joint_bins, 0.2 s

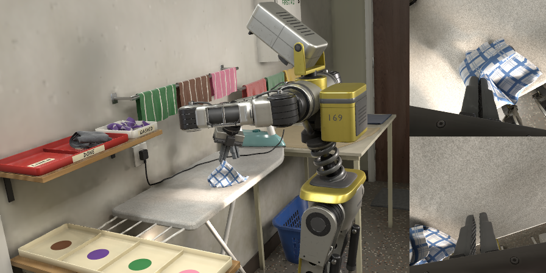R joints 75 38 -85 83 89 -91 -125, 466 -190 942, -19 4 -98, -18 -98 0, 8. L joints 87 14 -97 107 63 -88 47, 418 -4 989, 36 4 -93, -70 -65 -30, 2. Torso joints 485. Base. Camera -519 1483 1513, 55 -80 -24, -84 -54 -10

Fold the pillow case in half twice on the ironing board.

126 131 130 133 129 131 143 27 127 136 140 127 141 126 139 1 128 128 128 128
